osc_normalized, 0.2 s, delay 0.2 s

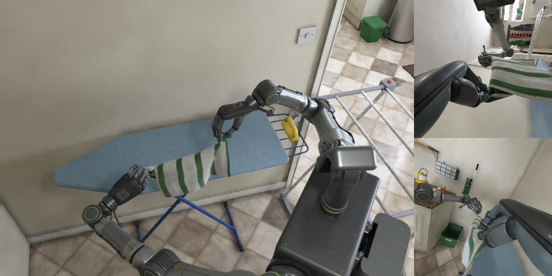R 515 -254 1226, 12 45 -89, 73 57 39, 0, tips 18 51 146, 25 67 149, 5 65 148, -15 61 144, -33 64 129. L 730 -21 1111, 19 -94 -27, 66 32 -68, 0, tips 17 -49 148, 27 -61 150, 4 -58 150, -15 -57 145, -32 -60 130. Camera 76 652 2313, 33 -59 -74, -87 -50 1

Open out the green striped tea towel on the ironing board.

[0.004, -0.003, -0.112, 0.000, 0.000, 0.000, 1.00, 0.000, 0.000, 0.000, 0.000, 0.000, 0.000, 0.000, 0.000, 0.000, 0.000, 0.000, 0.000, 0.000, 0.000, 0.000, 0.000, -0.002, -0.111, 0.000, 0.000, 0.000, 1.00, 0.000, 0.000, 0.000, 0.000, 0.000, 0.000, 0.000, 0.000, 0.000, 0.000, 0.000, 0.000, 0.000, 0.000, 0.000]
